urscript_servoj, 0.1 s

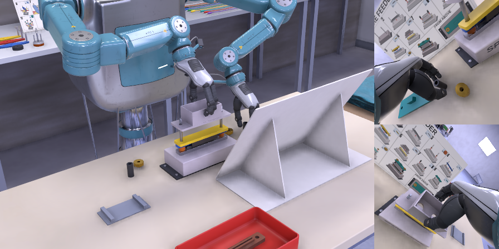R joints 83 15 -91 115 41 -97 98, 424 0 172, 0 0 -100, 100 -1 0, 53, tips 15 9 124, 23 77 125, 7 77 125. L joints 77 51 -119 130 13 -76 111, 369 209 30, 0 0 -100, -99 -14 0, 33, tips 15 -23 125, 24 -71 126, 7 -70 125. Torso joints 380. Base. Camera 1405 -694 713, -75 49 -44, 56 83 -3
servoj([1.4466, 0.2689, -1.5965, 2.0126, 0.7233, -1.6891, 1.7090]) # right
rq_move(115) # right
set_thumb([0.015, 0.009, 0.124]) # right
set_index([0.023, 0.077, 0.125]) # right
set_middle([0.007, 0.077, 0.125]) # right
servoj([1.3354, 0.8827, -2.0845, 2.2603, 0.2314, -1.3321, 1.9327]) # left
rq_move(169) # left
set_thumb([0.015, -0.023, 0.125]) # left
set_index([0.024, -0.071, 0.126]) # left
set_middle([0.007, -0.070, 0.125]) # left
set_torso([0.380])
set_base([0.000, 0.000, 0.0000])

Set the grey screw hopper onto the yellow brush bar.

servoj([1.3921, 0.2680, -1.6495, 1.9836, 0.6478, -1.6436, 1.7243]) # right
rq_move(154) # right
set_thumb([0.016, 0.027, 0.123]) # right
set_index([0.023, 0.069, 0.124]) # right
set_middle([0.006, 0.068, 0.123]) # right
rq_move(170) # left
set_thumb([0.016, -0.023, 0.124]) # left
set_middle([0.007, -0.071, 0.125]) # left
